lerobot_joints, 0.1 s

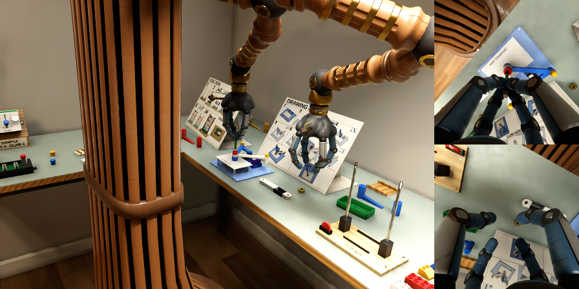R joints 59 76 -128 126 54 -70 14, 442 -233 149, 0 0 -100, 44 90 0, 60, tips 0 -40 179, 39 0 179, 0 40 179, -40 0 179. L joints -74 87 136 130 126 60 18, 393 116 157, -1 -2 -100, 8 100 -2, 4, tips 0 11 179, 12 0 179, 0 -12 179, -12 1 178. Torso joints 530. Base. Camera -525 -964 652, 57 74 -36, 80 -59 4
{"right_j1.pos": 59.3, "right_j2.pos": 76.3, "right_j3.pos": -127.9, "right_j4.pos": 126.1, "right_j5.pos": 54.5, "right_j6.pos": -70.2, "right_j7.pos": 14.3, "right_grip.pos": 31, "right_thumb_x.pos": 0.0, "right_thumb_y.pos": -40.1, "right_thumb_z.pos": 179.1, "right_index_x.pos": 39.4, "right_index_y.pos": -0.2, "right_index_z.pos": 178.7, "right_middle_x.pos": -0.3, "right_middle_y.pos": 39.7, "right_middle_z.pos": 178.8, "right_ring_x.pos": -40.1, "right_ring_y.pos": 0.3, "right_ring_z.pos": 179.1, "left_j1.pos": -74.0, "left_j2.pos": 86.7, "left_j3.pos": 135.7, "left_j4.pos": 129.7, "left_j5.pos": 125.7, "left_j6.pos": 60.4, "left_j7.pos": 18.2, "left_grip.pos": 2, "left_thumb_x.pos": 0.0, "left_thumb_y.pos": 11.4, "left_thumb_z.pos": 178.8, "left_index_x.pos": 12.4, "left_index_y.pos": 0.0, "left_index_z.pos": 178.7, "left_middle_x.pos": 0.0, "left_middle_y.pos": -12.2, "left_middle_z.pos": 179.4, "left_ring_x.pos": -11.6, "left_ring_y.pos": 0.6, "left_ring_z.pos": 178.4, "t1.pos": 530.0, "forward.pos": 0.0, "left.pos": 0.0, "turn_left.pos": 0.0}

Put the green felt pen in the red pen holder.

{"right_j1.pos": 59.3, "right_j2.pos": 76.3, "right_j3.pos": -127.9, "right_j4.pos": 126.1, "right_j5.pos": 54.4, "right_j6.pos": -70.2, "right_j7.pos": 14.3, "right_grip.pos": 31, "right_thumb_x.pos": 0.0, "right_thumb_y.pos": -39.8, "right_thumb_z.pos": 179.3, "right_index_x.pos": 39.5, "right_index_y.pos": -0.3, "right_index_z.pos": 178.6, "right_middle_x.pos": -0.3, "right_middle_y.pos": 39.8, "right_middle_z.pos": 178.7, "right_ring_x.pos": -39.9, "right_ring_y.pos": 0.5, "right_ring_z.pos": 178.4, "left_j1.pos": -72.5, "left_j2.pos": 85.8, "left_j3.pos": 136.1, "left_j4.pos": 128.7, "left_j5.pos": 125.8, "left_j6.pos": 61.3, "left_j7.pos": 17.8, "left_grip.pos": 0, "left_thumb_x.pos": 0.0, "left_thumb_y.pos": 5.5, "left_thumb_z.pos": 175.6, "left_index_x.pos": 3.2, "left_index_y.pos": -0.1, "left_index_z.pos": 173.4, "left_middle_x.pos": 0.2, "left_middle_y.pos": -2.3, "left_middle_z.pos": 174.2, "left_ring_x.pos": -2.6, "left_ring_y.pos": 0.0, "left_ring_z.pos": 173.5, "t1.pos": 530.0, "forward.pos": 0.0, "left.pos": -0.1, "turn_left.pos": 0.0}
